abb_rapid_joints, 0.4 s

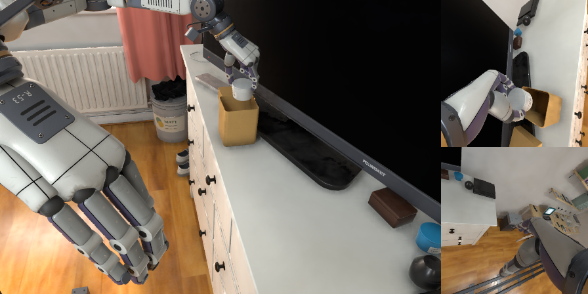R joints 92 24 -60 91 -122 103 -125, 609 -82 387, 0 0 -100, 100 0 0, 96, tips 15 -12 123, 21 106 124, 4 106 125, -13 107 122, -28 104 102. L joints 45 89 -47 86 89 -50 -17, 518 605 189, 3 18 -98, -98 17 0, 37, tips 15 -11 125, 15 -79 125, 6 -45 62, -10 -42 56, -22 -42 51. Torso joints 855. Camera 783 -237 634, -29 74 -60, 93 38 3
T_ROB_R: MoveAbsJ [92.2,23.8,-60.1,91.3,-121.9,102.7,-124.7], vmax, fine, tool0;
T_ROB_R: g_MoveTo 96.0;
T_ROB_R: Set_thumb [15.0,-11.9,123.1];
T_ROB_R: Set_index [21.1,105.6,124.2];
T_ROB_R: Set_middle [4.0,106.2,125.3];
T_ROB_R: Set_ring [-12.5,106.7,121.6];
T_ROB_R: Set_little [-28.1,104.4,102.2];
T_ROB_L: MoveAbsJ [45.3,89.1,-46.5,86.1,89.2,-50.5,-16.6], vmax, fine, tool0;
T_ROB_L: g_MoveTo 36.6;
T_ROB_L: Set_thumb [14.9,-10.6,124.6];
T_ROB_L: Set_index [15.3,-79.0,125.4];
T_ROB_L: Set_middle [6.1,-45.4,62.4];
T_ROB_L: Set_ring [-10.1,-42.3,55.9];
T_ROB_L: Set_little [-21.9,-41.8,50.8];
Set_torso [854.9];

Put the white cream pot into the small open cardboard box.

T_ROB_R: MoveAbsJ [92.3,23.9,-60.1,91.4,-121.9,102.8,-124.6], vmax, fine, tool0;
T_ROB_L: MoveAbsJ [44.1,91.7,-47.5,86.7,90.8,-48.4,-16.5], vmax, fine, tool0;
T_ROB_L: g_MoveTo 21.5;
T_ROB_L: Set_thumb [16.1,-30.6,122.4];
T_ROB_L: Set_index [16.7,-60.2,122.5];
T_ROB_L: Set_middle [6.1,-44.6,62.9];
T_ROB_L: Set_ring [-10.2,-42.5,55.8];
T_ROB_L: Set_little [-21.2,-41.0,51.4];
